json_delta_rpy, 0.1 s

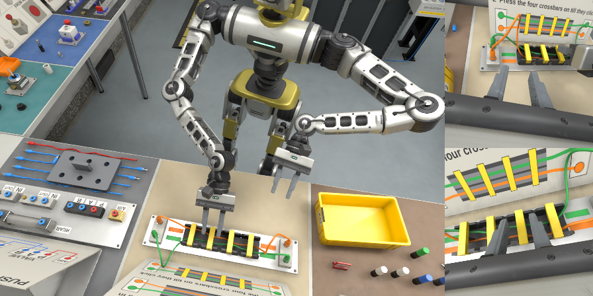R 639 66 76, 74 19 -64, 25 -97 0, 34. L 471 213 151, 83 2 -56, 2 -100 0, 34. Base. Camera 879 194 877, -54 -23 -81, -42 91 2

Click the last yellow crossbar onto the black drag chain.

{"right": {"position": {"x": -8.4, "y": -2.4, "z": 19.0}}}
